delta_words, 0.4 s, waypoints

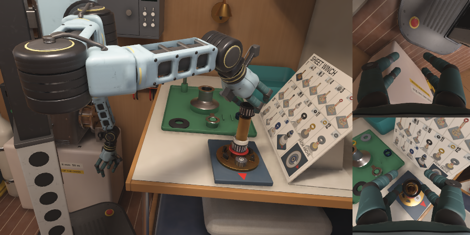R 211 272 628, 53 68 50, 68 0 -73, 51, tips 19 -33 131, 19 33 131, -19 28 133, -19 -26 133. L -320 895 1058, -19 98 -8, -60 -17 -78, 46, tips 19 31 131, 19 -31 131, -19 -31 131, -19 31 131. Base. Camera 1358, 2 47 88, 100 -5 0

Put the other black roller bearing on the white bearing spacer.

R left 2 down 21 away 3 tipaway 0 close 1t500500500i500499500m500487498r500514497 L right 0 open 1t500500500i500500501m500500501r500500501
